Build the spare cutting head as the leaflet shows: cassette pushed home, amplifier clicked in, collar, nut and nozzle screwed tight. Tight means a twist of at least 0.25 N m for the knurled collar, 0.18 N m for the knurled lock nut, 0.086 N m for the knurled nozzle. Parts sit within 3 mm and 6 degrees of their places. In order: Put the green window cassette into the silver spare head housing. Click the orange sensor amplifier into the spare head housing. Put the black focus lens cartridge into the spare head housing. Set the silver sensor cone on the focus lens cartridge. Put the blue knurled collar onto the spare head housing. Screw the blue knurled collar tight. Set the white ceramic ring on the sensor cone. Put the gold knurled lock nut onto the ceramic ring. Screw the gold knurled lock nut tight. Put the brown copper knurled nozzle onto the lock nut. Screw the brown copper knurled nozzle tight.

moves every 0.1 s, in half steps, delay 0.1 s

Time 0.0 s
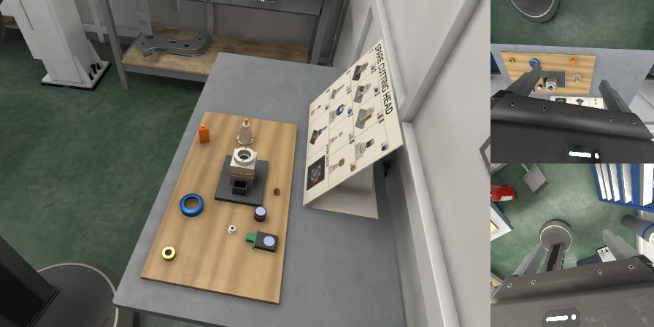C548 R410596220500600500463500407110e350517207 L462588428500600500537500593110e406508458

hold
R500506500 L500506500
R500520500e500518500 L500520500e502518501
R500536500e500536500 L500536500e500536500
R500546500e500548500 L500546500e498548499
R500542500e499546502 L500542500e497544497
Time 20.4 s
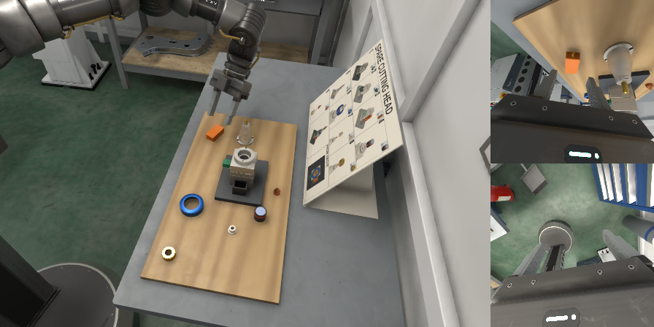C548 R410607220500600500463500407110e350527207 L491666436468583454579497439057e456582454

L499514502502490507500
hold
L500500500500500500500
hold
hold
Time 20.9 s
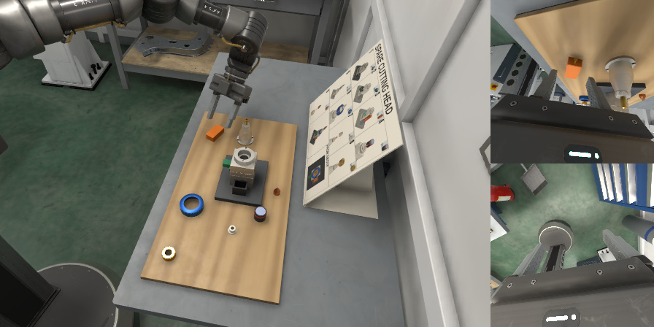C548 R410606220500600500463500407110e350527207 L491668436467582453582500443057e457584452

hold
L497510497497500500500
L495522493496500502500
L494530492
L494530492499500502500
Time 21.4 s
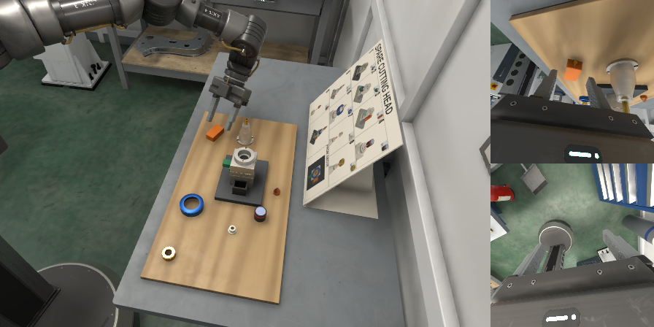C548 R410606220500600500463500407110e350527207 L490671435466581452582500442057e457587452

L494524495
L495516496
hold
L500502500
hold
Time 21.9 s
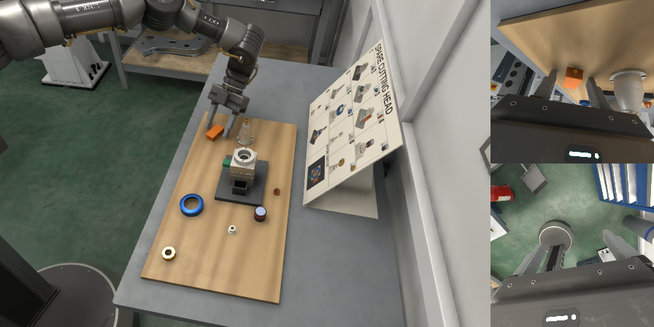C548 R410606220500600500463500407110e350527207 L489675434466581452582500443057e457589453

L500500500500500500460
L500500500500500500460
L500500500500500500460
L500500500500500500460
L498500499500500500474
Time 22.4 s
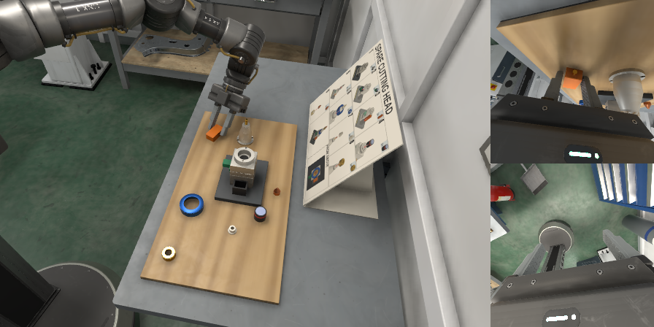C548 R410606220500600500463500407110e350527207 L489675434466581452582500443028e457589452

hold
hold
hold
L500492500
L500486500501502498500
L499480504511514491500
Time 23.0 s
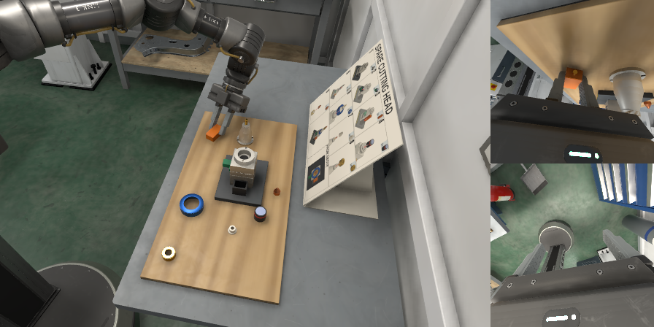C548 R410606220500600500463500407110e350527207 L489674434466581452582500442027e456588453

L496480507522526482500
L496478510527534476500
L496478510528536474500
L498482509527536473500
L501486508524536470500
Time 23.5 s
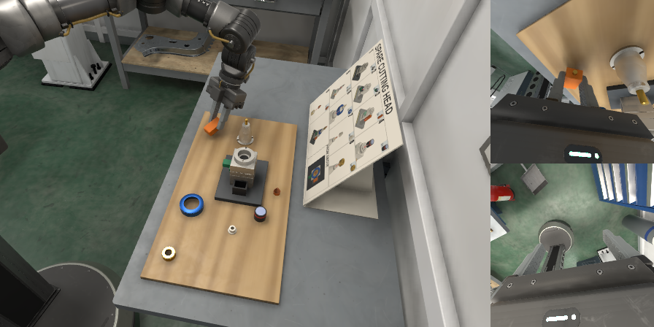C548 R410606220500600500463500407110e350527207 L488669436474594479563500422027e450580461

L502488507521536470500
L502488507519536469500
L502490507516536466500
L502492504515536465500
L503492503512534465500
